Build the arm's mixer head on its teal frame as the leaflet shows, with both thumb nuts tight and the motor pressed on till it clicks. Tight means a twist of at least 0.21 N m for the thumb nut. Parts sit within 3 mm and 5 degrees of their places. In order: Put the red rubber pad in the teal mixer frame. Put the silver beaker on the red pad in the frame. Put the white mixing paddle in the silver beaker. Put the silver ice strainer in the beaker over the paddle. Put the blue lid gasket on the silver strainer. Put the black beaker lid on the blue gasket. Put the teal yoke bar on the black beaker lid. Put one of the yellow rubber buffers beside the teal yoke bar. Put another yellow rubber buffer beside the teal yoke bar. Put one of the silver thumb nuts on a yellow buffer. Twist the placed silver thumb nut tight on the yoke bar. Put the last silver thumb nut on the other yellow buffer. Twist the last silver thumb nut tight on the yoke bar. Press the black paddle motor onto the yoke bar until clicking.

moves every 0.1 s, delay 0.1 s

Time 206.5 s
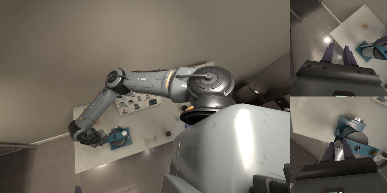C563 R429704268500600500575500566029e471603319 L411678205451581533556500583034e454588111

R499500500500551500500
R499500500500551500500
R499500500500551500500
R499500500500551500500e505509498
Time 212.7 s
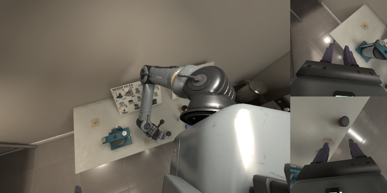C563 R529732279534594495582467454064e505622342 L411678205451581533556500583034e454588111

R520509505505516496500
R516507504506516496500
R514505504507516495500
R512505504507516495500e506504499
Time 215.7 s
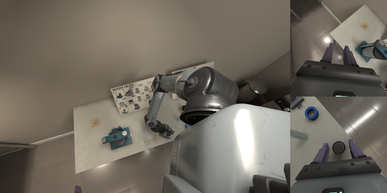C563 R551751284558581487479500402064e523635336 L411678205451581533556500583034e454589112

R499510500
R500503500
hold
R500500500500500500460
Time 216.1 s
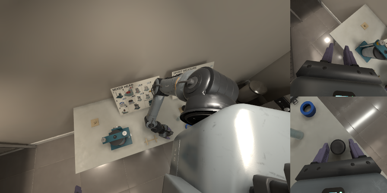C563 R551755284558581487479500402064e523637332 L411678205451581533556500583034e454589111

R500500500500500500460
R500500500500500500460
R500500500
R500500500500500500460
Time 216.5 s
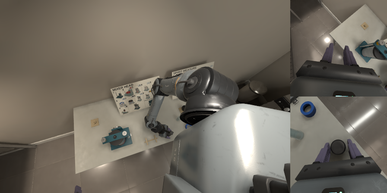C563 R551755284558581487479500402048e523637333 L411678205451581533556500583034e454589111

R500500500500500500460
hold
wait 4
R500485500
R500473500500499501500e498487519
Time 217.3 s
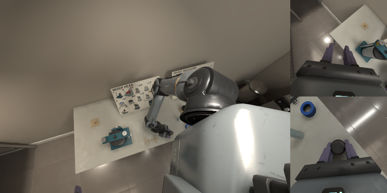C563 R551755284558581487479500402040e523637332 L411678205451581533556500583034e454589111

R497479501498493503500e495489514
R495492499495487505500
R495498498494484506500
R494499499494484507500
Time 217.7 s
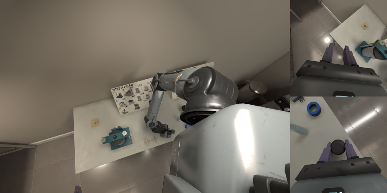C563 R550747284554584491492494400040e522633338 L411678205451581533556500583034e454588111

R493499499494484508500
R493499499495485508500
R493499499495485507500
R493498499494484507500
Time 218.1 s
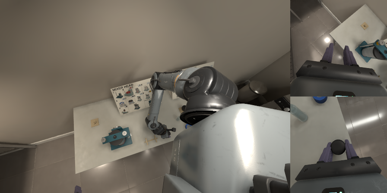C563 R547747284546589496517486402040e520631339 L411678205451581533556500583034e454588111

R493498498494484507500e492496502
R492498498495485507500
R491497497495484507500
R491496498495484507500
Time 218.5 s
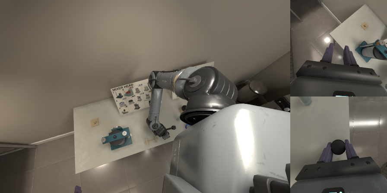C563 R543746283537593498542482411040e517630340 L411678205451581533556500583034e454588111

R491495498495484507500
R489494498495484507500
R488494498496484507500
R488493498496484507500e489494501
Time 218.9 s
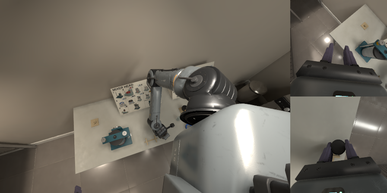C563 R539744282527596499565481426040e515628341 L411678205451581533556500583034e454588111

R488492496496484506500e491494502
R486491497497483506500e500495505
R485490497497483507500e500495505
R484489497497483507500e499494505
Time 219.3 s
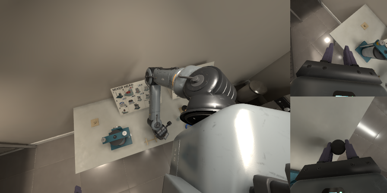C563 R533740280517599499583485447040e512625343 L411678205451581533556500583034e454588111

R481487497498483506500e500494506
R480485496499483506500
R477482496500483507500
R474480496501484506500
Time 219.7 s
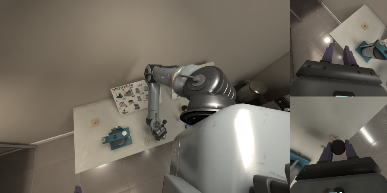C563 R524734279507600500595493471040e511622345 L411678205451581533556500583034e454588111

R473478496502483506500
R472477495502483506500
R471476495502483506500
R470475495503483506500e478490493
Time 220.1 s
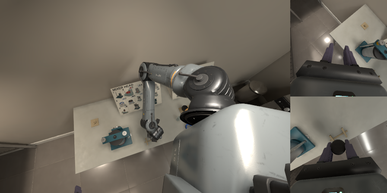C563 R512724277497600503600503497040e504618345 L411678205451581533556500583034e454588111

R469475495503484506500e477489492
R469475495503484506500
R470475496503483506500
R470475495503483506500
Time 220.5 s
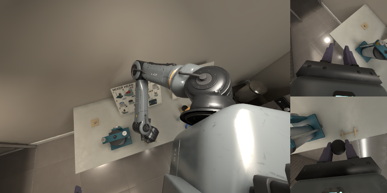C563 R499713275487599505597512523040e494613342 L411678205451581533556500583034e454588111

R469475495503483506500
R469475495503483506500
R470474494503484507500e480482493
R470475494503484507500
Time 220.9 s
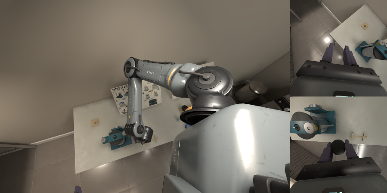C563 R485702272476597504586519548040e487607340 L411678205451581533556500583034e454588111

R470475494503483506500
R470476495503483506500
R471481496504484506500
R474487498505484506500
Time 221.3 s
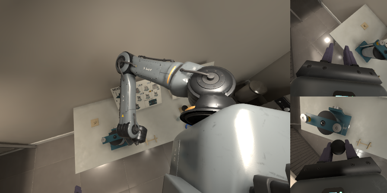C563 R472691270466594502568524569040e480598338 L411678205451581533556500583034e454588111

R475493500507484506500e491486497
R476497502508484506500e491487495
R478501501508485506500e492490496
R480504503508486506500e493490495
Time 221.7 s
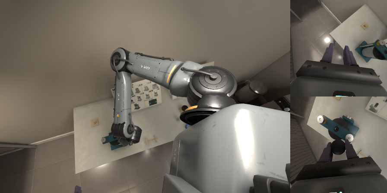C563 R461689270457590502547520586040e476592337 L411678205451581533556500583034e454588111

R479505503508485506500
R479506504509485506500e496494498
R480506504509486506500e501500502
R482507503509486506500e502501503
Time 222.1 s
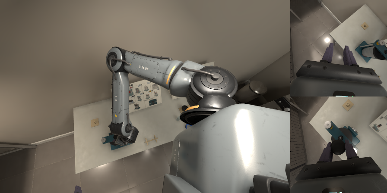C563 R451692271448586504525511596040e473588334 L411678205451581533556500583034e454588111

R482506503508486506500e499496500
R484506503507487505500e497495496
R490503502505492503500e497497496
Re499499499
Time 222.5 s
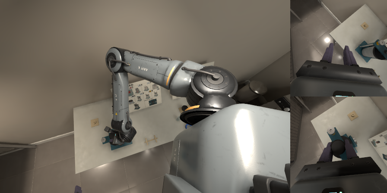C563 R444695273441581503505500600040e473587334 L411678205451581533556500583034e454589111

R500499500
hold
hold
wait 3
R500503501
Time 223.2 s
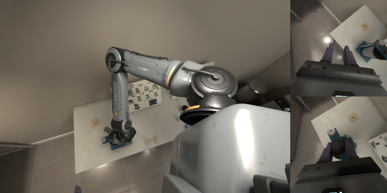C563 R444695273441581503504500600040e473587334 L411678205451581533556500583034e454588111

R500507502e503505502
R500509501e504508503
R500509500e503508501
R500505500e502505499
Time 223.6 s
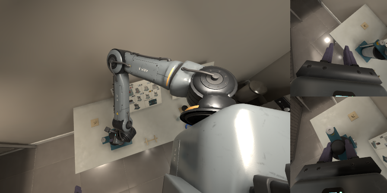C563 R443698273441581503504500600040e473589334 L411678205451581533556500583034e454588111

R500501500e500500500
Re500500499
hold
R500500500
R500503500e502503502
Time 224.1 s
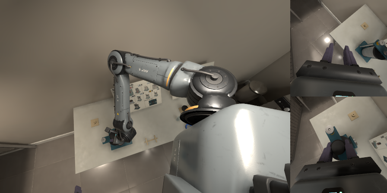C563 R443699273441581503504500600040e474591334 L411678205451581533556500583034e454588111

R500506500e503506502
R501507500e504507502
R501507500e504507502
R500510500e503508500
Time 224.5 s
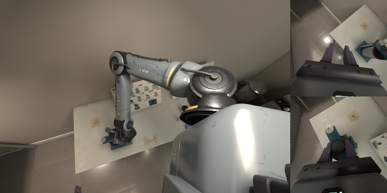C563 R443700273441580503505500600040e475592335 L411678205451581533556500583034e454588111

R500512500e503509500
R500512500e501507498
Re499505496
hold
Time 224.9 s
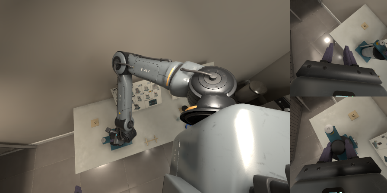C564 R444700271441580503506500600040e479594334 L410678204452581534557500582034e453588109

hold
R500505500e504505503
R500499500e510507509
R500497500e508505507
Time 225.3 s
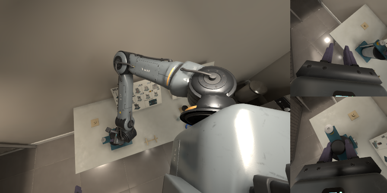C563 R444700273441580503505500600040e478595338 L411678205451581533556500583034e454589111

hold
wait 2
R500497500500500500520
hold
hold
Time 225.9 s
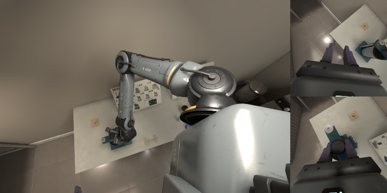C563 R443700273441580503504500600040e480596339 L411678205451581533556500583034e454588111

R501499500
hold
hold
hold
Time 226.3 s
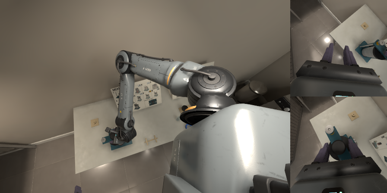C563 R443700273441580503505500600060e480596339 L411678205451581533556500583034e454588111

hold
R500488500
R500476500
R499472501
R502472499
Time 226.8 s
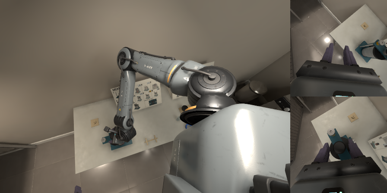C563 R443693273441580503504500600060e482595342 L411678205451581533556500583034e454588111

R511474496
R521476493
R530482490
R534488488
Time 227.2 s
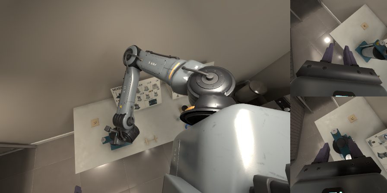C563 R450681271441580502504500600060e487597346 L411678205451581533556500583034e454588111

R533492488
R530493489
R530493490e545540498
R535493490e538526497
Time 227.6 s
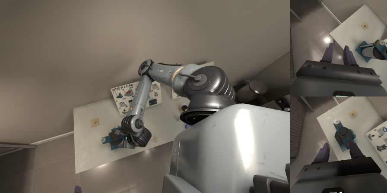C563 R464677266441581502504500600060e504617345 L411678205451581533556500583034e454588111

R531492490e528519495
R517496494e514510497
Re503503499
R499499500
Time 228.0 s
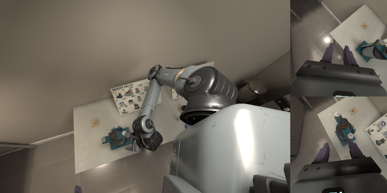C563 R474675263441580503505500600060e516626344 L411678205451581533556500583034e454588111

hold
hold
hold
hold
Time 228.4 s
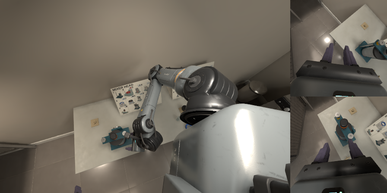C563 R474675263441580503505500600060e517626344 L411678205451581533556500583034e454588111

hold
hold
hold
hold
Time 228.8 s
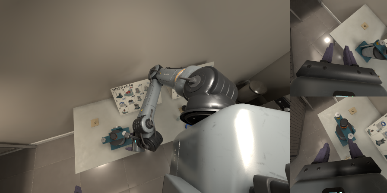C563 R474675263441580503505500600060e517626344 L411678205451581533556500583034e454588111

hold
hold
hold
hold
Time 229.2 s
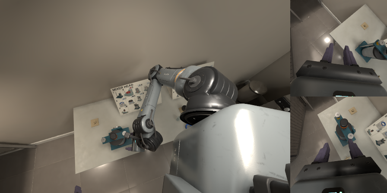C563 R474675263441580503505500600060e517626344 L411678205451581533556500583034e454588111

done
